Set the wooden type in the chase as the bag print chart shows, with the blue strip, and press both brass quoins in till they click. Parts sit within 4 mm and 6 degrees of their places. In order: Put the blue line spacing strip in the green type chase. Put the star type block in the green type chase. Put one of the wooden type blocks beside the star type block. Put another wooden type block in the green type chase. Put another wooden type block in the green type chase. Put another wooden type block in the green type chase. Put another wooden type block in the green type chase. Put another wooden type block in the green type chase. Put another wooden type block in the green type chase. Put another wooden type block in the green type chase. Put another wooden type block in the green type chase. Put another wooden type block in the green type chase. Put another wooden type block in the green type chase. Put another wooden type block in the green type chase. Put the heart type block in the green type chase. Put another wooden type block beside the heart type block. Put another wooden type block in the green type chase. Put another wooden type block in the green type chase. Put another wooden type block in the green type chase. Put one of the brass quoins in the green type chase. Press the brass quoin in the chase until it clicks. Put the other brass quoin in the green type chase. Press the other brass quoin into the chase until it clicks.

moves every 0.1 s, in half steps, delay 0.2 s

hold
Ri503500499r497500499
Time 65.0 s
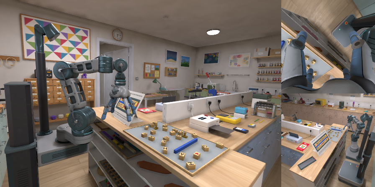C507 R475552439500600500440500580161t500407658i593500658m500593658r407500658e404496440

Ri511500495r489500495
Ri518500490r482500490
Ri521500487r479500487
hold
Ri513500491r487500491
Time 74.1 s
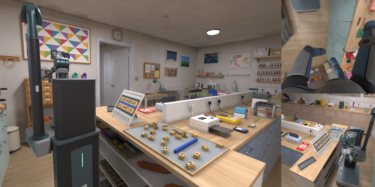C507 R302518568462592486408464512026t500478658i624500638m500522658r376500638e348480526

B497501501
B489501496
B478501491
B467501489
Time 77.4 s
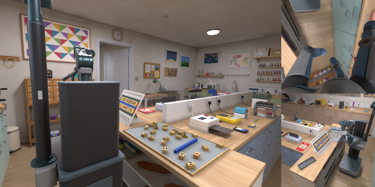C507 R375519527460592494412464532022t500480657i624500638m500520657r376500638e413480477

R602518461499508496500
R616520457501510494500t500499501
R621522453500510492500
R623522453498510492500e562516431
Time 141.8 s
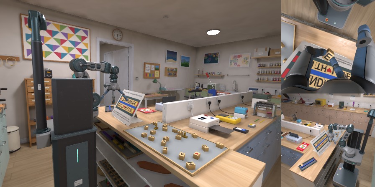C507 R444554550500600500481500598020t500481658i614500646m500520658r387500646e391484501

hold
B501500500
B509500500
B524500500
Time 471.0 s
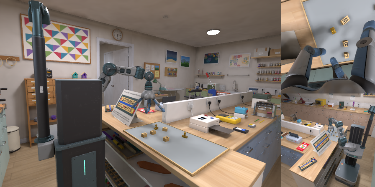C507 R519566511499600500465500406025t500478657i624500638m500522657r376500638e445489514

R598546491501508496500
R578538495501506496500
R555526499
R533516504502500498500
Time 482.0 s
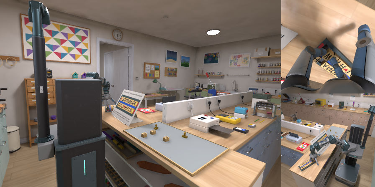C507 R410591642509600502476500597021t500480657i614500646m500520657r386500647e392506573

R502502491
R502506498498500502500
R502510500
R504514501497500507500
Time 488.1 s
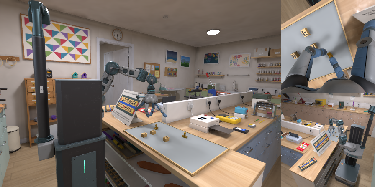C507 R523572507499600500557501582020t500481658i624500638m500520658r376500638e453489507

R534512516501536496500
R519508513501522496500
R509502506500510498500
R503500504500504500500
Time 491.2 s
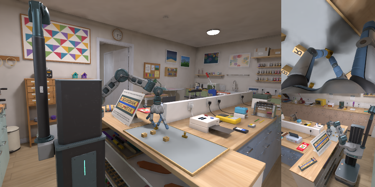C507 R534591513500600500585500553012t500485658i623500639m500516658r379500640e467499510

Ri494500505r506500504
Ri494500505
hold
R500492500i500500499m500493497r501500501
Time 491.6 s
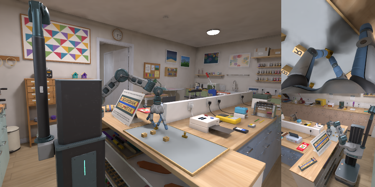C507 R534591513500600500585500553012t500485658i617500644m500516658r386500646e467499510

R500478500i503500497
R500458500i503500498
R498438498500498500500i497500502
R493434495500488500500
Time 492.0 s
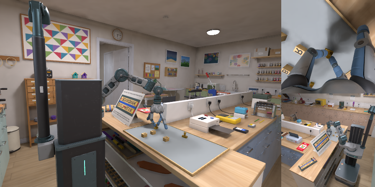C507 R534590514500600500585500553012t500486658i614500646m500516658r388500647e466499510

R487446488500472500500i498500501
R476460482500454502500i499500501
R461464479500442502500
R440462483500440500500
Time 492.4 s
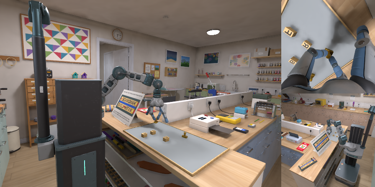C507 R533577513501600500579500561012t500486658i612500648m500516658r388500648e462495509

R415460494500444500500
R398460508500458500500i501500499
R388460522500474502500
R385464535498488502500
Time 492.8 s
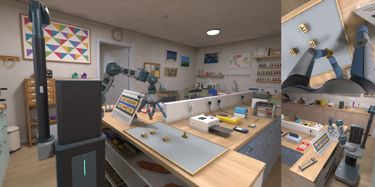C507 R521570509501600500547499588012t500486658i612500648m500516658r388500648e450487508

R387472549498498502500i499500500
R392480562498506502500
R398486573498510502500
R404490582500514502500
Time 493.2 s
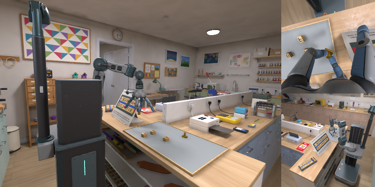C507 R497562516501600500536499593012t500486658i613500647m500516658r388500648e426481512

R409494587500516502500
R414498592500516502500
R417502596500514502500
R419504598500514502500
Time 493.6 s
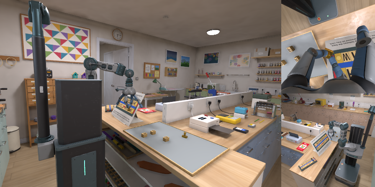C507 R477560533501600500544499590012t500486658i611500648m500516658r388500648e408481516

R424506599500512502500
R426506600500512502500
R426506600502512502500
R427508602502514500500
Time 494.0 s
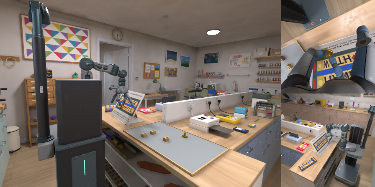C507 R460561553501600499553500585012t500486658i611500648m500516658r388500648e398481519

R428510602502514500500
R431510603502514502500
R433510605502514502500
R436512607502516500500
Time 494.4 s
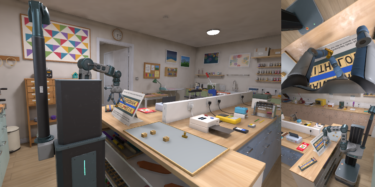C507 R444563575501600499561500579012t500486658i611500648m500516658r388500648e396481525

R438516606502518500500
R442518607502522502500
R447522611502528502500
R457530613502538500500
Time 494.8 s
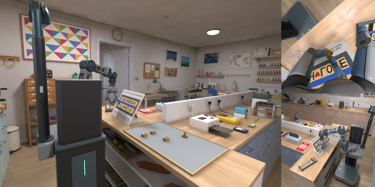C507 R431566597500600499571500571012t500486658i611500648m500516658r388500648e395483537

R473538609502548500500
R491542598502558500500
R508542580504564499500
R516538558504564499500
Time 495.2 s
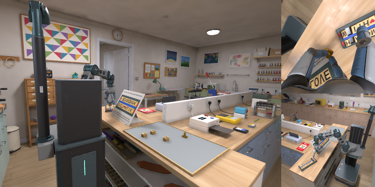C507 R421572620500600499587501549012t500486658i611500648m500516658r388500648e396491555

R522532540504560499500
R522524526502548500500
R515516515502532500500
R507508507502516500500
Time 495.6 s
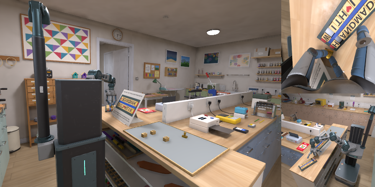C507 R423580634500600499600500506012t500486658i611500648m500516658r388500648e400502567

R504502501502506500500
hold
hold
R500500500
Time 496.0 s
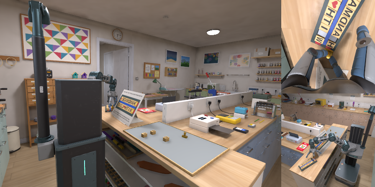C507 R425582636500600500600500490012t500486658i611500648m500516658r388500648e401504569

hold
hold
hold
R500510500
R500522500
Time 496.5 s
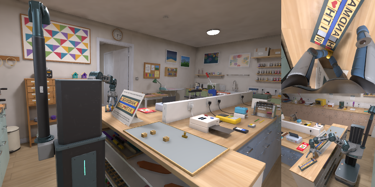C507 R425582636500600500600500490012t500486658i611500648m500516658r388500648e401504569

R500526500
R500520500
R497512507
R494506513
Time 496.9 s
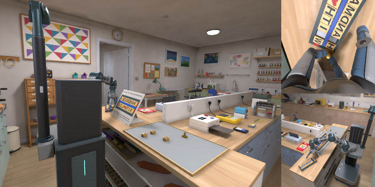C507 R425587636500600500600500490012t500486658i611500648m500516658r388500648e401505569

R493502518
R491500518
R491500516
R495500515
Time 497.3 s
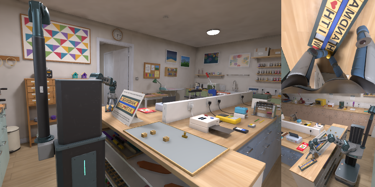C507 R424588639500600500600500490012t500486658i611500648m500516658r388500648e401507571

R498498511
R499498506
R498500502
R500502498
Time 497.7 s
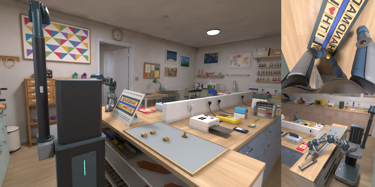C507 R423588641500600500600500490012t500486658i611500648m500516658r388500648e402510574

R500504498
R500508498
R502510500
R502510500
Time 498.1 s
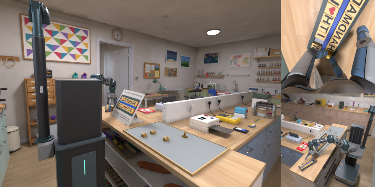C507 R423589641500600500600500490012t500486658i611500648m500516658r388500648e401510574

R502508500
hold
hold
R500500500
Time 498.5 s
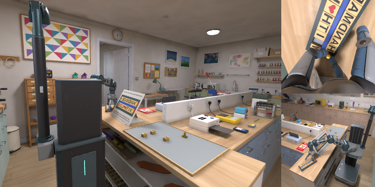C507 R423591641500600500600500490012t500486658i611500648m500516658r388500648e402510574

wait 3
Rt500502499m500496498
Rt500501500m500499500
Rt500498500m500502500
Rt500496500m500504500
Rt500493499i504500498m500506499r497500498
Ri508500494m500504499r492500494
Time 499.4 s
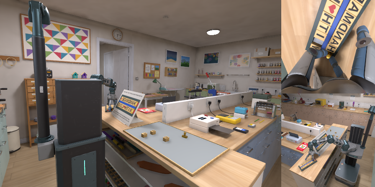C507 R423591641500600500600500490014t500485659i611500648m500517659r388500648e402511574

Rt500497499i509500493m500502499r491500493
Ri508500493r492500493
Rr494500495
Ri504500497
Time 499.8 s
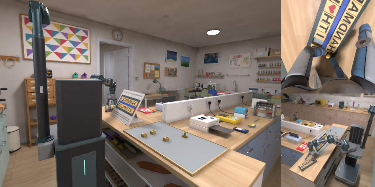C507 R423591641500600500600500490025t500478657i618500643m500522658r382500643e402511574

hold
hold
R500492500
R500484500
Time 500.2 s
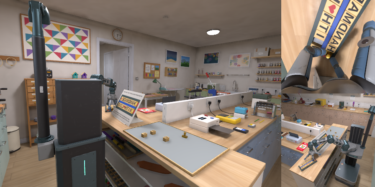C507 R423591641500600500600500490024t500479657i624500638m500522657r376500638e402511574

R500484500m500499500
R500488500
hold
hold
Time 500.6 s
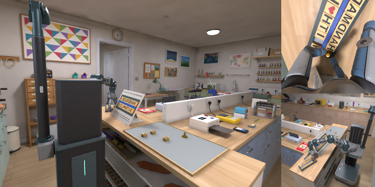C507 R423589641500600500600500490024t500479657i624500638m500521657r376500638e402510574

hold
Rt500510500m500495500
hold
Rt500505500
Rt500503500m500495500
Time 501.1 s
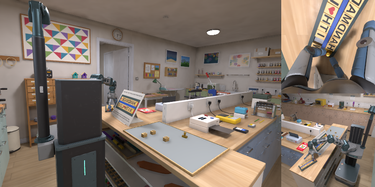C507 R423588641500600500600500490021t500480657i624500638m500520657r376500638e402510574

Rm500495500
Rt500503499m500497498
Rt500508496i497500502m500489494r504500504
Rt500502499i499500500m500496498r501500500
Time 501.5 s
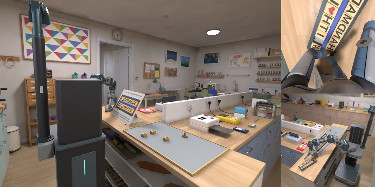C507 R423588641500600500600500490008t500488657i624500638m500514657r376500638e402510574

Rt500505498i497500503m500492497r504500503
Ri493500505m500494498r506500505
Rt500502499m500497499r507500506
Rt500496502i503500497m500504503r496500496
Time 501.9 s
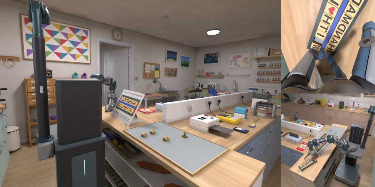C507 R423588641500600500600500490000t500491656i622500639m500508655r378500640e402510574

Ri506500496
Ri507500495r493500494
R500502500500500502500
hold
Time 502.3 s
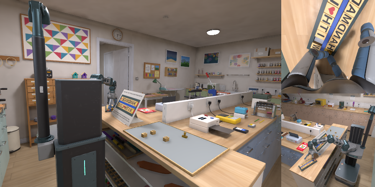C507 R423588641500600500600500490002t500489657i621500641m500510657r379500641e402510574

R502504500
R500504500
R500506498
R500506498
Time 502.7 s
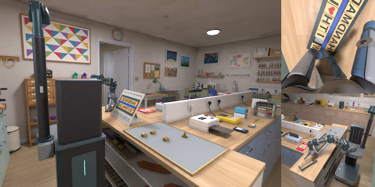C507 R423588641499600500600501490004t500488657i624500638m500511658r376500638e402510574

R498506500
R498508500
Rm500501500
R500510498
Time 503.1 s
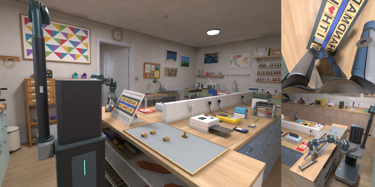C507 R423589641500600501600501490004t500488657i624500638m500511657r376500638e402510574

R500512500
R498514500
hold
R500516498m500502501
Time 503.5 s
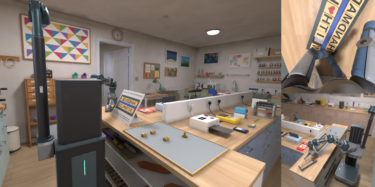C507 R423589641500600501600500490004t500489657i624500638m500511657r376500638e402510574

R500518498
R500520498m500502502
Rt500501499m500498499
R500502500t500504498i497500502m500494497r503500503
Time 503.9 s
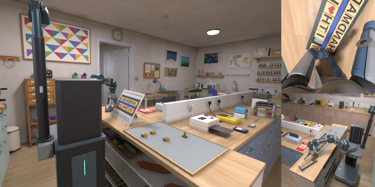C507 R423590641500600501600501490004t500489657i624500638m500511657r376500638e402510574

Ri494500505r506500505
Rt500505498i493500506m500494497r507500506
Ri493500505m500494497r507500506
R500504500t500504498i493500505m500494497r507500505
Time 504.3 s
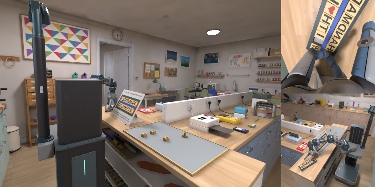C507 R423589642499600501600501490000t500490656i621500640m500509656r378500640e402510574

Ri493500505r507500505
R500498498i493500505r507500505
R500484498498500498500i493500505r507500505
R497464495498498498500i493500504r507500505
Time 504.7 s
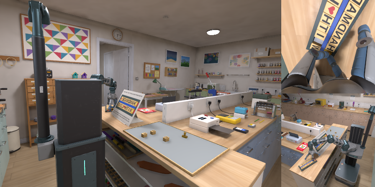C507 R423589642499600501600501490000t500491656i613500647m500508655r387500647e402510574

R495438487500494500500i493500504
R494420469500488500500t500502499i496500502m500497498r502500501
R493408446500482500500t500497500i506500496m500502500r494500496
R498406429498480500500t500491502i517500489m500509502r490500493
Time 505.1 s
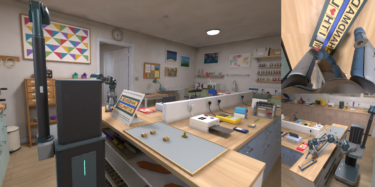C507 R423582640500600500600500492000t500492655i605500652m500507655r394500652e401507572

R514410418498482500500t500489502i517500488m500512503r483500487
R530418413498488500500i514500489
R544426412498494500500r492500493
R555434409r495500496
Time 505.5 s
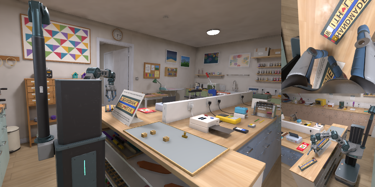C507 R423563627500600500600500505011t500484657i617500645m500514656r386500647e398494559

R566440411498504500500
R570444411498506500500i501500499
R574448412498508500500
R567458426498508500500e533484459
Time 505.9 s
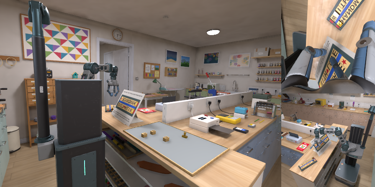C507 R434549608500600501600500507020t500480657i623500639m500520658r376500639e399486544

R547474450498508500500e549486462
R530486467498506500500e567490456
R526488475498504500500e572494451
R525486473500504500500e562496455
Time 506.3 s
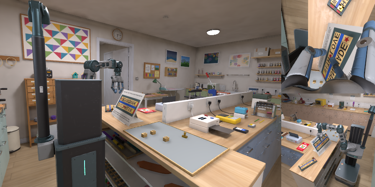C507 R446540593500600500600500502021t500480657i624500638m500520658r376500638e405482534

R523488471500504500500e538496468
R521490473500504500500e518498480
R532486465498506500500
R558476442498512500500
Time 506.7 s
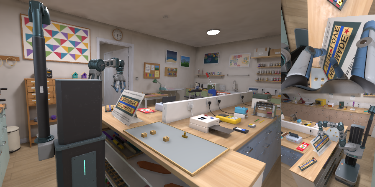C507 R451537588500600500600500499021t500480657i624500638m500520658r376500638e417481525

R579468423500518500500
R585466416500522500500
R588470417500524500500
R590476417500528500500
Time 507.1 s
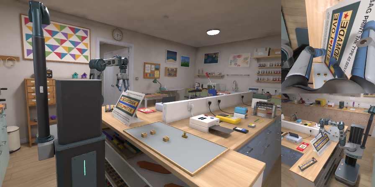C507 R462532576500600500600500491021t500480657i624500638m500520658r376500638e420481520

R591482417500530500500
R592488419498532498500
R594496420498532498500
R594504420500532498500e559506478
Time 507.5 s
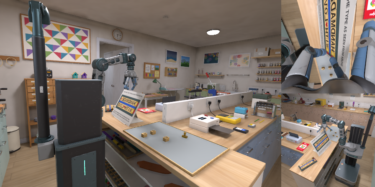C507 R481527559500600500596501472021t500480657i624500638m500520658r376500638e427481515

R595514422500530500500
R593526424500528500500
R590542431500524498500
R585558436500520498500
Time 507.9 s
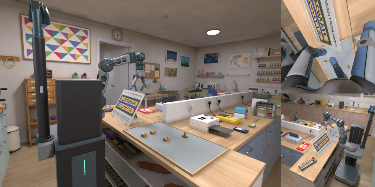C507 R501527541499600500587500450021t500480657i624500638m500520658r376500638e439483511

R575564444500514498500
R560558462500510498500
R548552474500506498500e542526504
R544550477500506498500e545540513
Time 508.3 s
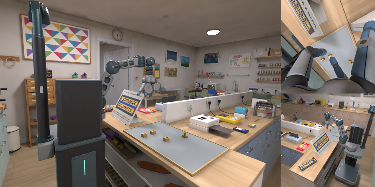C507 R519538528499600500578500438021t500480657i624500638m500520658r376500638e451486508

R552566473500506498500
R565582467500506500500
R571592466500504500500
R571592469500502498500
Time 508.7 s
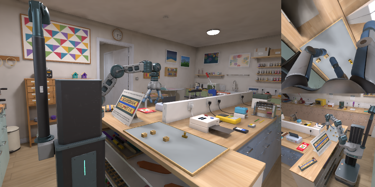C507 R529550522500600499575500434021t500480657i624500638m500520658r376500638e461495510

R561582478500502498500
R550566484
R536546489
R521528494
